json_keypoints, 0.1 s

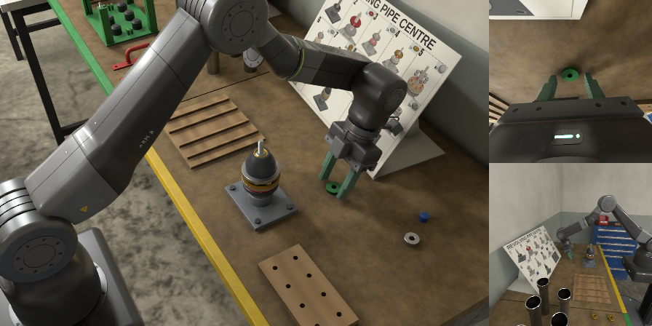R 629 -19 19, -36 0 -93, 0 -100 0, 53. Base. Camera 114 -599 809, 34 64 -69, 87 -48 -2
{"arm": {"points": [672.4, -19.7, 131.1, 629.0, 17.1, 19.4, 628.9, -55.8, 19.2]}, "base": [0.0, 0.0, 0.000]}

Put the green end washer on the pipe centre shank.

{"arm": {"points": [672.5, -19.0, 128.4, 629.2, 16.1, 16.7, 629.0, -53.3, 16.5]}, "base": [-0.1, 0.1, 0.000]}
